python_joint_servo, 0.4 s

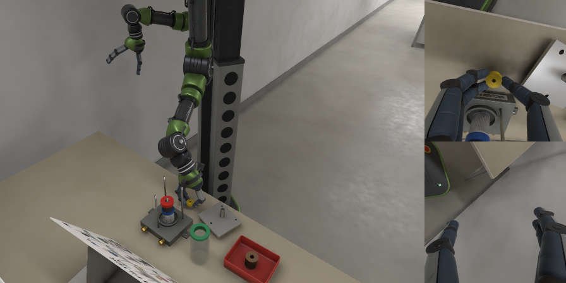R joints 0 -40 142 0 -111 0, 270 -220 272, 52 0 -85, 85 0 52, 126, tips 0 -75 146, 12 74 147, -12 74 147. L joints 54 -15 85 -43 -63 -91, 188 484 34, 0 0 -100, -57 82 0, 19, tips 0 18 145, 12 -20 147, -12 -17 146. Torso joints 816. Base. Camera 442 1222 882, -33 -73 -59, -92 38 4
right.servo_j([-0.002, -0.691, 2.473, -0.002, -1.929, -0.001])
right.gripper.move(0.126)
right.move_thumb(0.000, -0.075, 0.146)
right.move_index(0.012, 0.074, 0.147)
right.move_middle(-0.012, 0.074, 0.147)
left.servo_j([0.942, -0.256, 1.490, -0.753, -1.099, -1.595])
left.gripper.move(0.019)
left.move_thumb(0.000, 0.018, 0.145)
left.move_index(0.012, -0.020, 0.147)
left.move_middle(-0.012, -0.017, 0.146)
torso.move(0.816)
base.move(0.000, 0.000, 0.000)

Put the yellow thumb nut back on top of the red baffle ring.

right.servo_j([-0.006, -0.691, 2.473, -0.001, -1.930, 0.003])
left.servo_j([0.943, -0.332, 1.836, -0.683, -1.303, -1.787])
left.gripper.move(0.004)
left.move_thumb(0.000, 0.006, 0.140)
left.move_index(0.012, -0.008, 0.143)
left.move_middle(-0.012, -0.008, 0.143)
